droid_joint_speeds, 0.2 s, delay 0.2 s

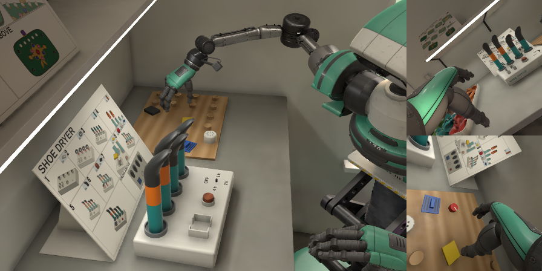R joints 69 112 -58 100 106 -48 -18, 453 -581 111, 2 -12 -99, 100 8 1, 80, tips 15 -1 125, 24 94 125, 6 94 125, -10 41 65, -22 39 59. L joints 34 46 12 114 93 -66 -28, 553 245 201, 41 -46 -79, -52 59 -62, 96, tips 15 12 123, 21 -106 124, 4 -106 125, -13 -107 122, -28 -104 102. Torso joints 138. Base. Camera 1035 565 806, -43 -72 -54, -86 51 1

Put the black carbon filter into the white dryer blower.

[0.09, -0.51, 0.10, -1.09, 0.24, -0.45, -1.11, 0.02, 0.000, -0.016, -0.003, 0.000, 0.016, 0.000, 0.000, 0.017, 0.000, 0.000, 0.000, 0.000, 0.000, 0.000, 0.000, 0.01, 0.00, -0.01, 0.00, 0.00, 0.00, 0.00, 0.00, 0.000, 0.000, 0.000, 0.000, 0.000, 0.000, 0.000, 0.000, 0.000, 0.000, 0.000, 0.000, 0.000, 0.000, 0.000, 0.000, 0.000, 0.000, 0.00]
